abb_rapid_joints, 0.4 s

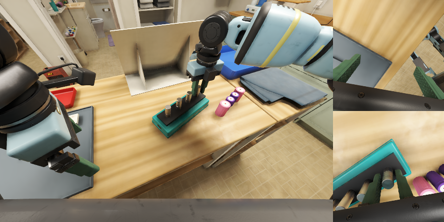R joints 134 27 -95 86 101 -91 -142, 565 -128 86, 0 0 -100, 36 -93 0, 29. L joints 152 51 -90 140 -60 91 41, 307 185 147, 0 0 -100, -75 -66 0, 110. Torso joints 329. Base. Head 0 51. Camera 215 0 384, 63 0 -77, 0 -100 0
T_ROB_R: MoveAbsJ [134.0,26.9,-94.8,86.1,100.6,-91.3,-142.2], vmax, fine, tool0;
T_ROB_R: g_MoveTo 28.9;
T_ROB_L: MoveAbsJ [152.2,50.8,-89.9,140.2,-59.8,90.5,41.1], vmax, fine, tool0;
T_ROB_L: g_MoveTo 110.0;
Set_torso [328.9];
Set_base [0.0,0.0,0.0];
Set_head [0.0,50.7];

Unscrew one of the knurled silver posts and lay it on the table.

T_ROB_R: MoveAbsJ [135.2,26.4,-96.3,85.3,101.6,-90.2,-102.2], vmax, fine, tool0;
T_ROB_L: MoveAbsJ [152.5,50.8,-89.7,140.1,-59.5,90.7,41.1], vmax, fine, tool0;
Set_torso [327.3];
